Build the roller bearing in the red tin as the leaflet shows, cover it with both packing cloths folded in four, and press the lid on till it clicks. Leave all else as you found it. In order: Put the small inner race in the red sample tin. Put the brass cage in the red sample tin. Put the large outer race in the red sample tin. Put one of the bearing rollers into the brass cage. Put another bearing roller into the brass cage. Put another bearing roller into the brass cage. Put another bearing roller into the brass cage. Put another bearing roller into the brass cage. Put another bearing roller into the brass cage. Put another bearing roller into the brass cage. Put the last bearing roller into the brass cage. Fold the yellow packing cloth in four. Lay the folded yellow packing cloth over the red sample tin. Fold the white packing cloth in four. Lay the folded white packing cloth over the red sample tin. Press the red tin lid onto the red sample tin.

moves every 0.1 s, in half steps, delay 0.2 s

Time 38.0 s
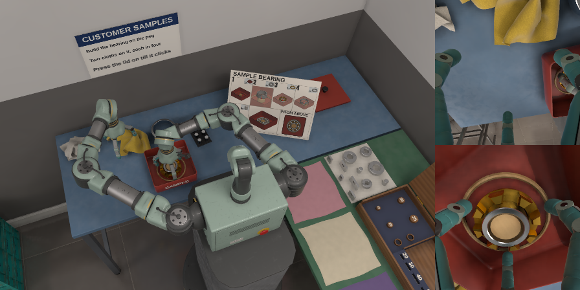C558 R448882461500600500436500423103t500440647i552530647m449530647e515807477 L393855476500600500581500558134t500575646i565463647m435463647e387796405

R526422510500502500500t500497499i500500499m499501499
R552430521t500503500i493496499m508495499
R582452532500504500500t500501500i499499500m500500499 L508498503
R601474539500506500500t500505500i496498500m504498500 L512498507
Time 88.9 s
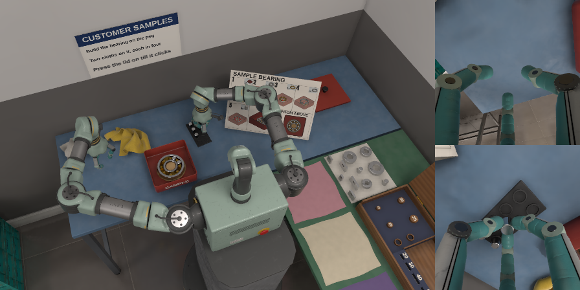C558 R484873510500600501424501435013t500485645i512508645m487508645e552802493 L379851451500600500589501546045t500530647i527485646m474485647e380795381

R459484410
R455492409
R455496409
R455498409
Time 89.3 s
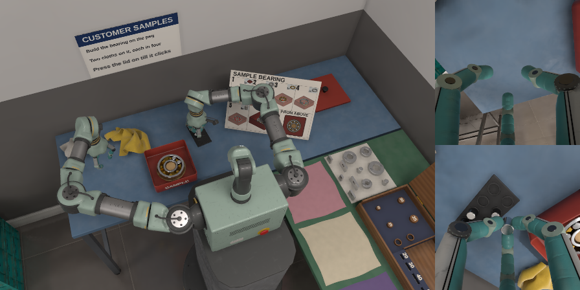C558 R478867497500600501424501435013t500485645i512508645m487508645e549797492 L379851451500600500589500546045t500530647i527485646m474485647e380795381

R455498409
R455498409
R455498409
R457498409
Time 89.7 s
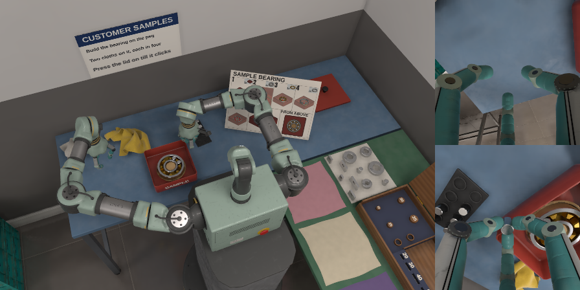C558 R470867482500600501424501435013t500485645i512508645m487508645e541797490 L379851451500600500589500546045t500530647i527485646m474485647e380795381

R459500410
R462502413
R467518428
R475534446
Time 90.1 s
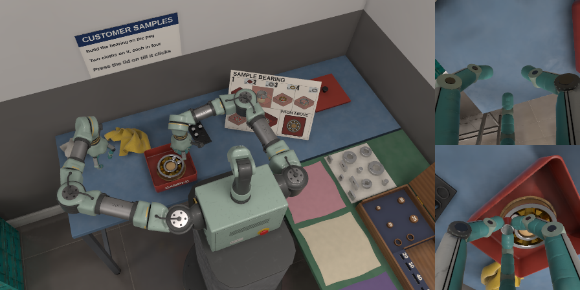C558 R463868467500600501424501435013t500485645i512508645m487508645e531798486 L379851451500600500589500546045t500530647i527485646m474485647e380795381

R488544470
R497542486
R501534496
R503524499
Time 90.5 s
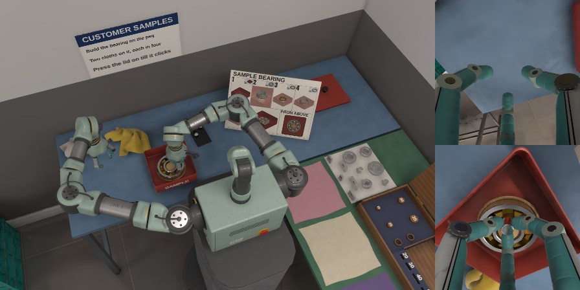C558 R458873459500600501424501435013t500485645i512508645m487508645e524802482 L379851451500600500589500546045t500530647i527485646m474485647e380795381

R503512499
hold
hold
hold
